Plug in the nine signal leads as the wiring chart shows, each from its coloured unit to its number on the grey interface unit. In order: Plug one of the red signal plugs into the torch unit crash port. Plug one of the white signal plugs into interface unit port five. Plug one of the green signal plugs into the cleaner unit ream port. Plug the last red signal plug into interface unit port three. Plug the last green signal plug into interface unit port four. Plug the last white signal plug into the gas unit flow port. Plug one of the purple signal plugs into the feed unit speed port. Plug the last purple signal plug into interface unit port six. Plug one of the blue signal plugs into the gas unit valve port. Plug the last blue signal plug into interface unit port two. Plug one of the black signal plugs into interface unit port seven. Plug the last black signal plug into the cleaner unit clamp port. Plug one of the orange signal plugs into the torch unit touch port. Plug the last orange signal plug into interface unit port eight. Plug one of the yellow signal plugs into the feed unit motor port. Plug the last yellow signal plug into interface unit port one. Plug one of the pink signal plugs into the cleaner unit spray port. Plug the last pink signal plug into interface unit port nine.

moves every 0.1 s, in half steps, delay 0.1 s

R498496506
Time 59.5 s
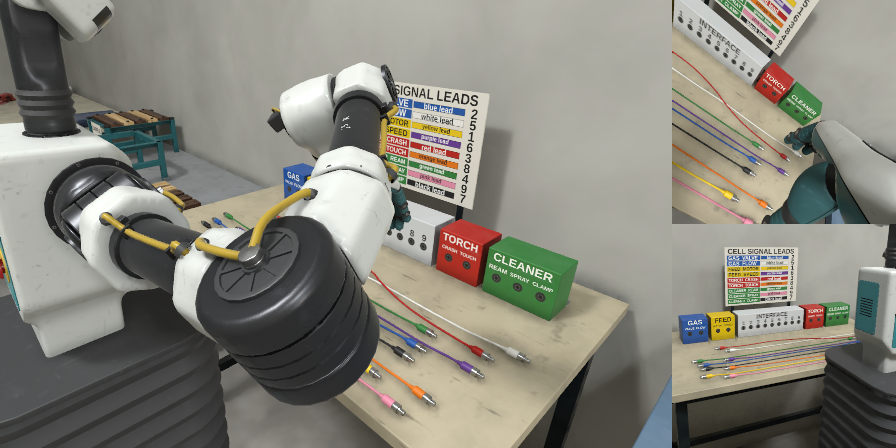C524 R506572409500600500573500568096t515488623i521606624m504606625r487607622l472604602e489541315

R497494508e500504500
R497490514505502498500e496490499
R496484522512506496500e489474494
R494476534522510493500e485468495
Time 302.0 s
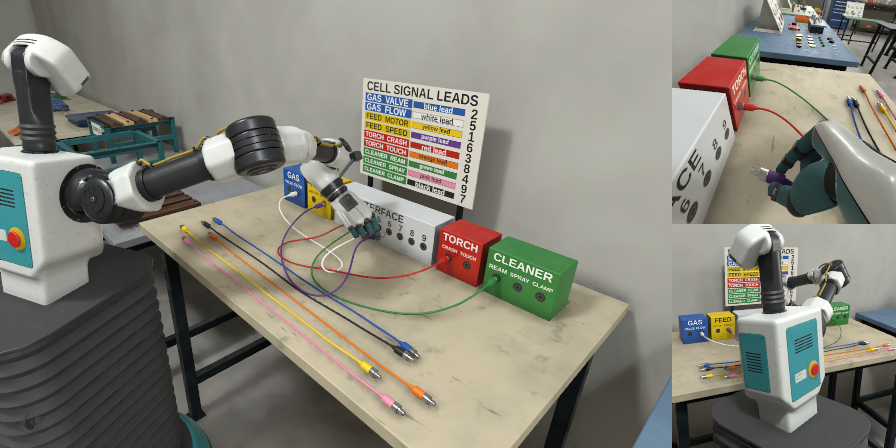C524 R522623509544587524547500412004t516533625i516558625m507545562r490543555l478542551e457550456

hold
hold
hold
hold
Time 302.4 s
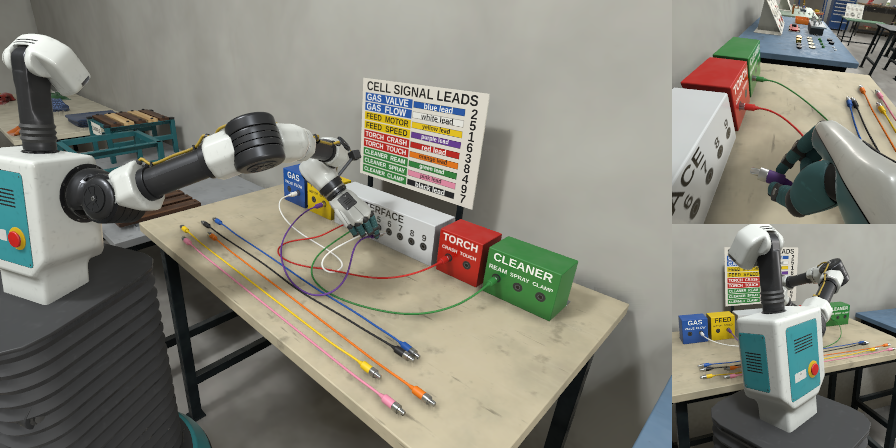C524 R521623511544587524548500412004t516533625i516558625m507545562r490543555l478542551e457550456

hold
hold
hold
R490496522500480500500
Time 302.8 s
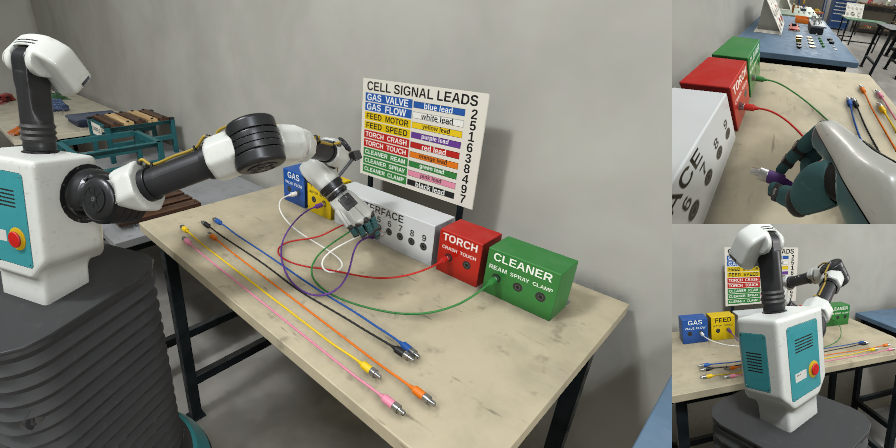C524 R521623510544587524548500412004t516533625i516558625m507545562r490543555l478542551e457550456

R487500542500460500500
R495516549503460499500
R510532544503474499500t502514496i502488496
R521536537500488500500
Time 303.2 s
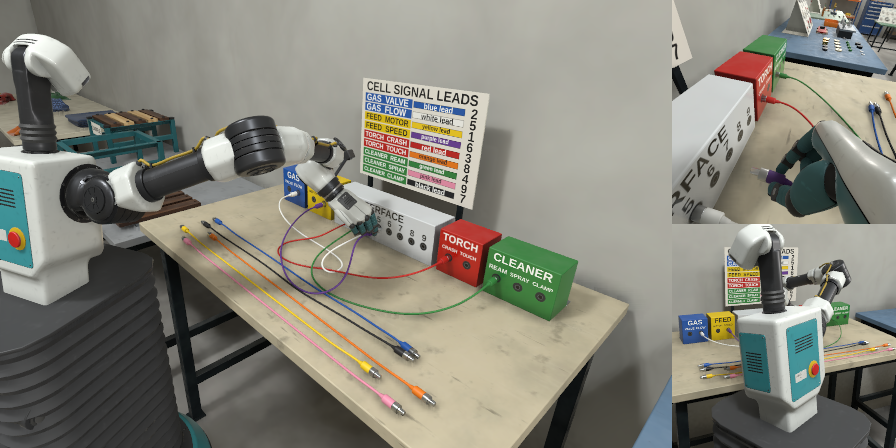C524 R520625519538586533566500425004t516533625i516558625m507545562r490543555l478542551e457550458

R523526530t502516495i502485495
R514510516t502518494i502482493
R503498503t502520493i503480492
Rt502518494i503482493
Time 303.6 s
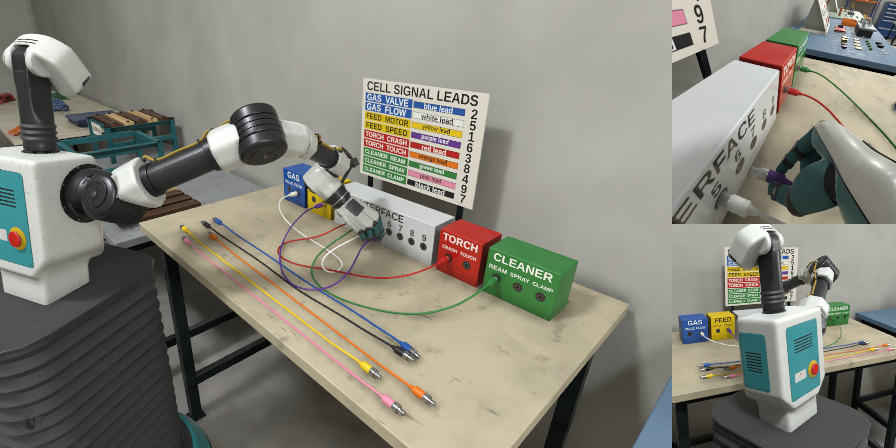C524 R524631524537587534568500427003t517534625i516558626m507545562r490543555l478542551e457548467

Rt502511496i502489496
hold
hold
R498496499t501512496
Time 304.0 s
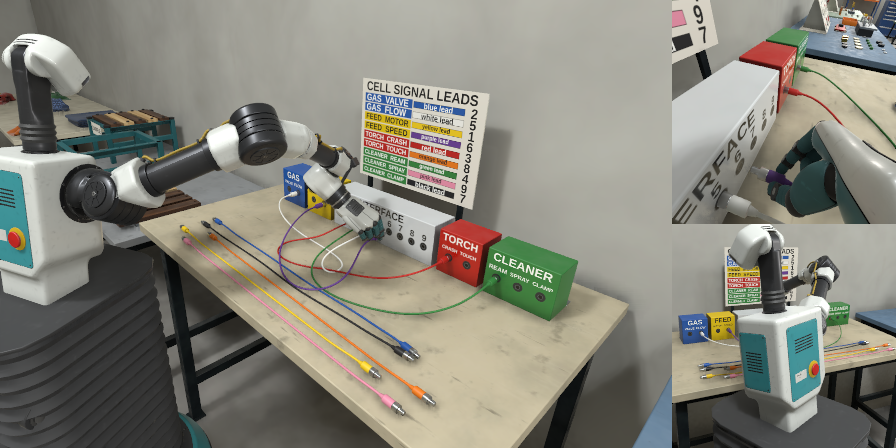C524 R524631524537586534568500427004t517533625i516558625m507545562r490543555l478542551e457548467

R500498500
hold
R498496499
hold
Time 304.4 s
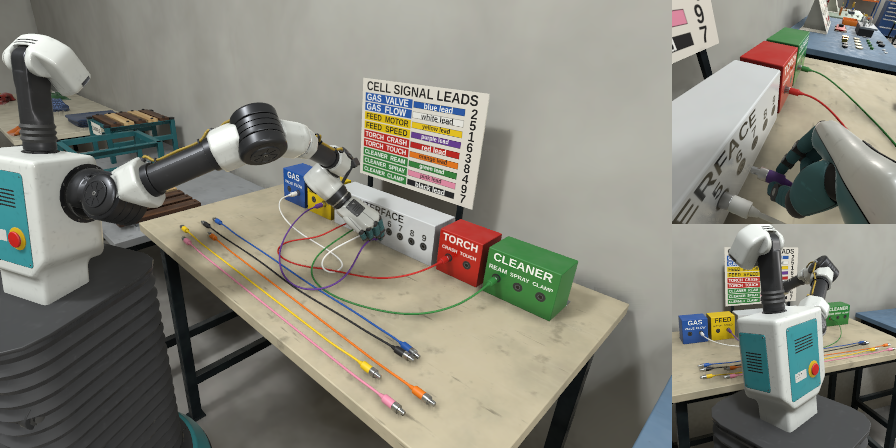C524 R524631524537586534568500427004t517533624i516558625m507545562r490543555l478542551e457548467

hold
R501494504500498500500
R504492508
R505492510
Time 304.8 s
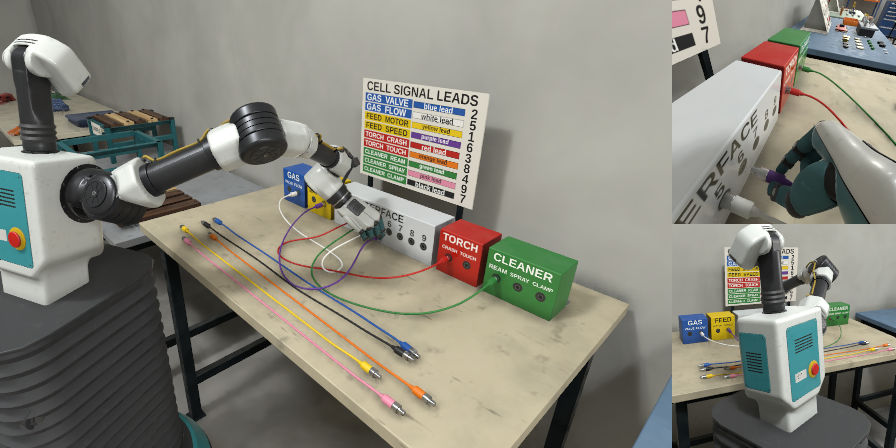C524 R525630525536587535568500427004t517533624i516558625m507545562r490543555l478542551e457547468

R504494506
R503496503
R501496503
R501496503
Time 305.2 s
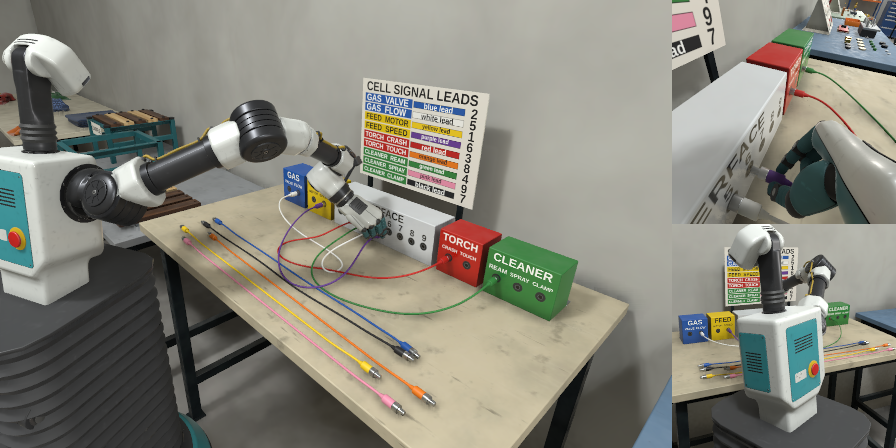C524 R526630526536587534568500427004t517533624i516558625m507545562r490543555l478542551e456547471

R501496503
R501496503
hold
hold
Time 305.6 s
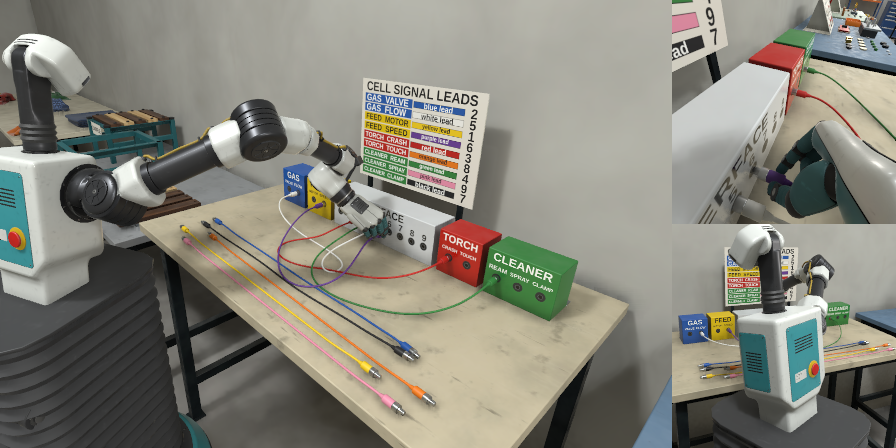C524 R527630527536587535568500427004t517533624i516558625m507545562r490543555l478542551e456547472

R498496499
Rt500512497i502488496
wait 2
R495494502501506498500t501516495i503484494m500500501
R493494508501512498500i503483494
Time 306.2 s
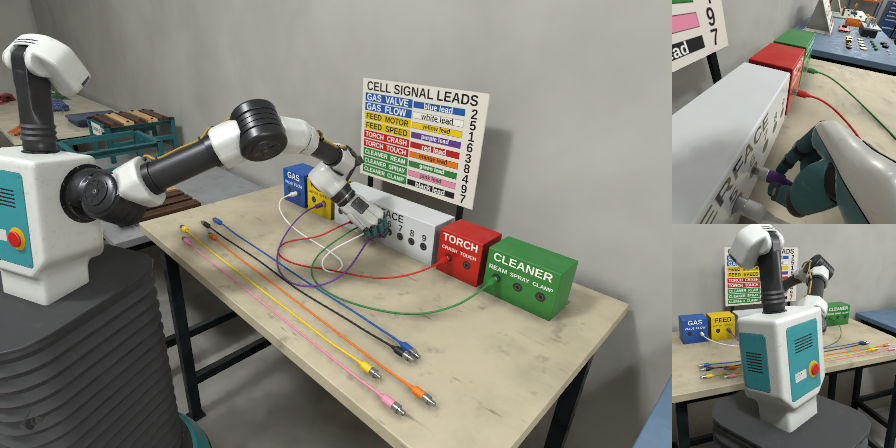C524 R527630527536587535568500427004t517533625i516558626m507545562r490543555l478542551e456547473

R497496508t501516494
R503498503500500500500t501518494i503481493
R507500498500494500500t502521492i504478490
R510498497502494501500t502524490i505474488
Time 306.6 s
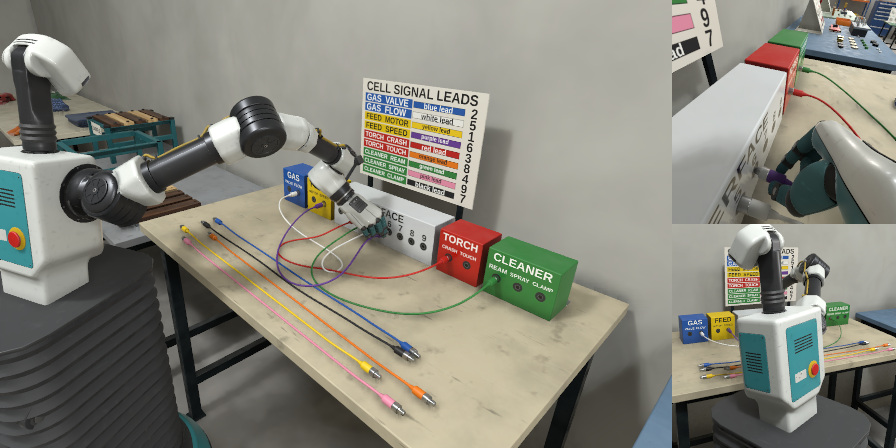C524 R527631528538586533565500424003t516534624i516558626m507545563r490543555l478542551e456547476

R506496502502502501500t504527489i506471486
R499496508500512500500t504531486i506469484
R495494513501518498500t506534484i507467481
R495494513501516498500
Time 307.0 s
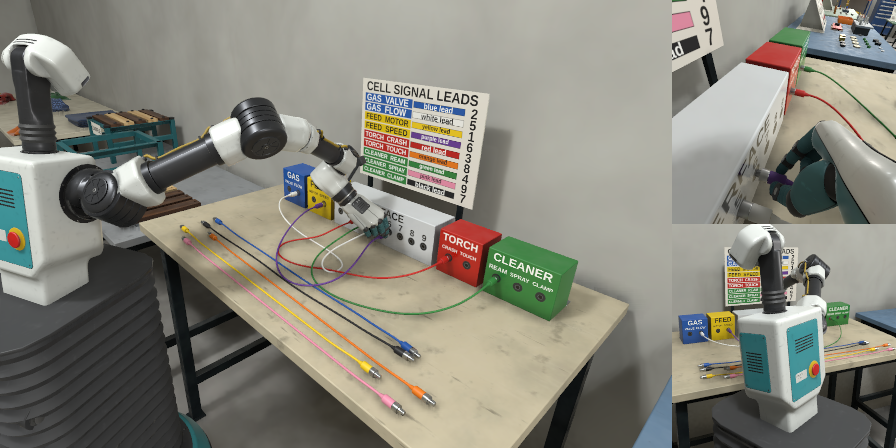C524 R528631528539587531562500422002t515535624i516557625m507545563r490543555l478542551e455547480

R501494509500506500500t506533484
R507494505500494500500
hold
R505494504503496499500
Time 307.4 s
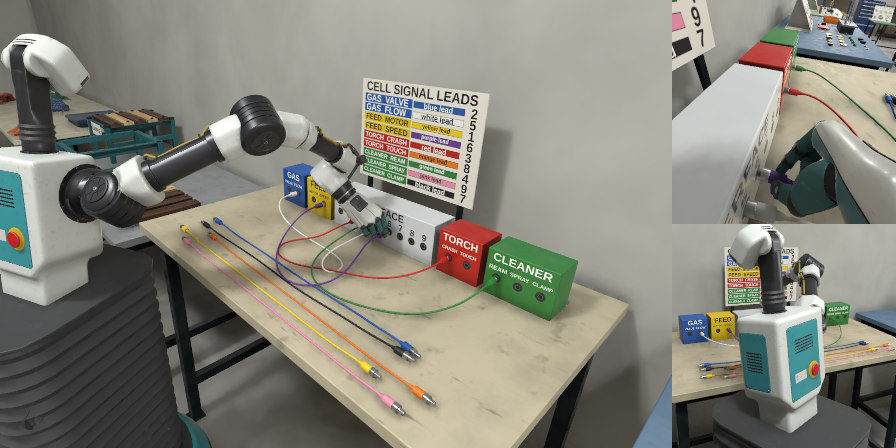C524 R528630529540587530560500420001t514536624i516558626m507545563r490543555l478542551e455547481

hold
hold
hold
R508494503503494499500
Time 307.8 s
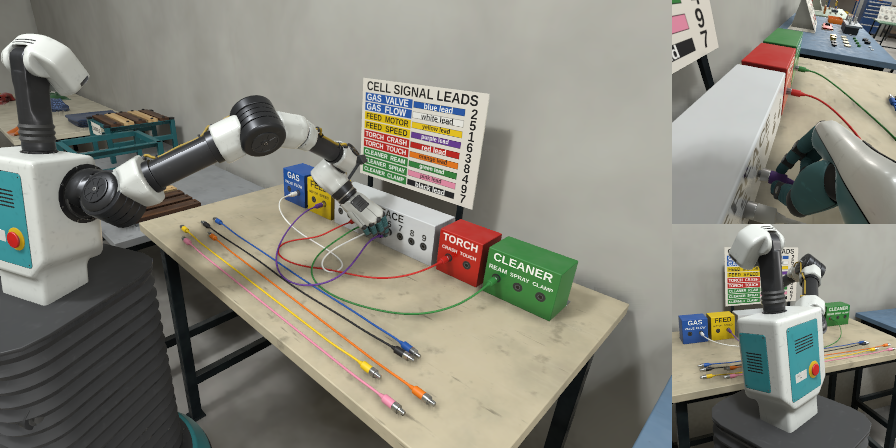C524 R528630529540587530560500420001t514536624i516558626m507545563r490543555l478542551e455547481

R510494502503490499500t508532485
R509494505501496498500
R503496510500506500500
R501498515500510500500
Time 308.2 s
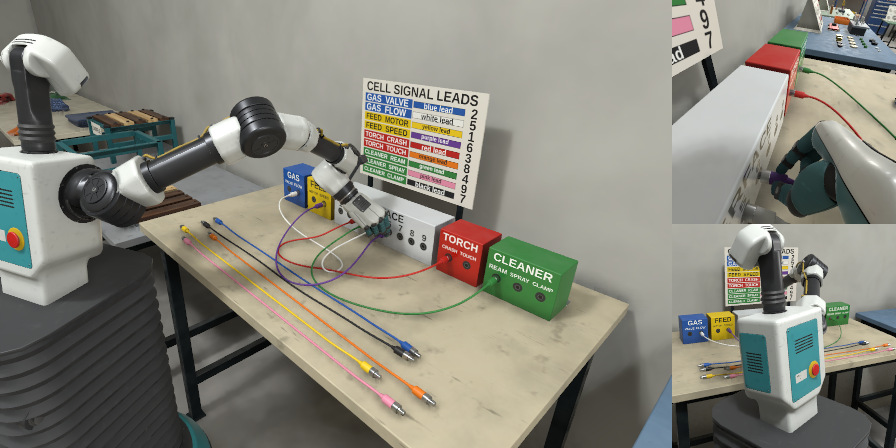C524 R529630528539587531562500422001t513536624i516558625m507545563r490543555l478542551e455547480

R501500515501510498500
R503500510501502498500
R506498502503494499500
R509498499503488499500t510532484
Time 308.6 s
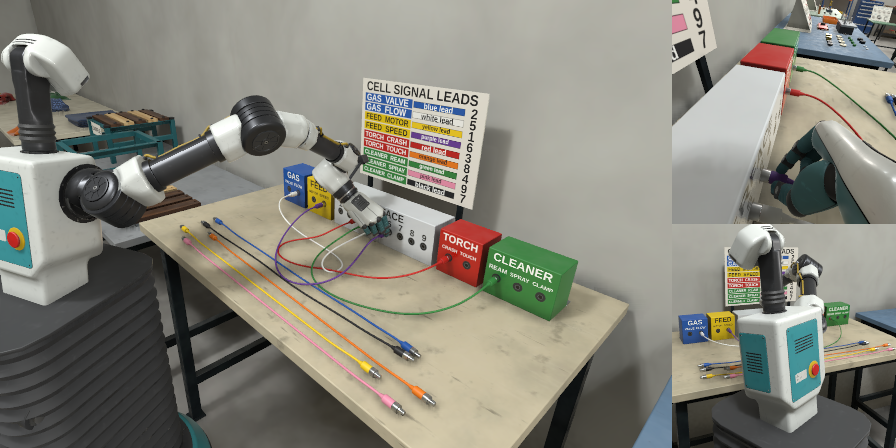C524 R529630529541587529559500419001t514536624i516558625m507545563r490543555l478542551e455547482

R509498499503488499500
R503498503500496500500
R502498507500504500500
R501498509
